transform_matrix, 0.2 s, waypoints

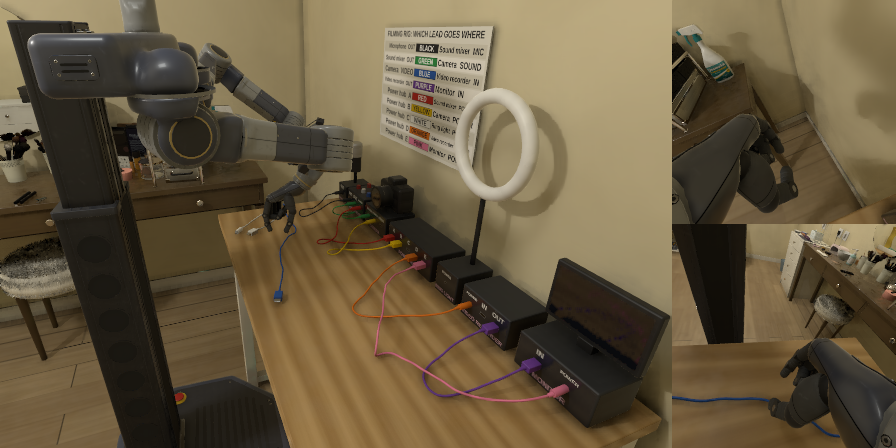R 281 139 68, -16 -31 -94, -88 47 0, 19, tips 15 23 124, 15 71 125, 6 44 74, -10 40 66, -21 39 60. L 457 543 102, 32 3 -95, 9 -100 0, 9, tips 17 -30 107, 17 -65 108, 7 -43 74, -10 -40 66, -21 -39 60. Base. Camera 131 -900 567, 27 87 -43, 96 -29 0
right matrix: -0.445 -0.880 -0.164 0.281 -0.823 0.474 -0.312 0.139 0.353 -0.004 -0.936 0.068; gripper: 0.019; thumb: 0.015 0.023 0.124; index: 0.015 0.071 0.125; middle: 0.006 0.044 0.074; ring: -0.010 0.040 0.066; little: -0.021 0.039 0.060
left matrix: 0.943 0.090 0.322 0.457 0.084 -0.996 0.032 0.543 0.323 -0.003 -0.946 0.102; gripper: 0.009; thumb: 0.017 -0.030 0.107; index: 0.017 -0.065 0.108; middle: 0.007 -0.043 0.074; ring: -0.010 -0.040 0.066; little: -0.021 -0.039 0.060
base: 0.000 0.000 0.000

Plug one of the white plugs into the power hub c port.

right matrix: -0.508 -0.841 -0.186 0.267 -0.789 0.541 -0.291 0.161 0.345 -0.001 -0.939 0.064; little: -0.021 0.039 0.059
left matrix: 0.943 0.090 0.322 0.457 0.084 -0.996 0.031 0.543 0.323 -0.003 -0.946 0.102; gripper: 0.010; thumb: 0.018 -0.029 0.106; index: 0.017 -0.064 0.108
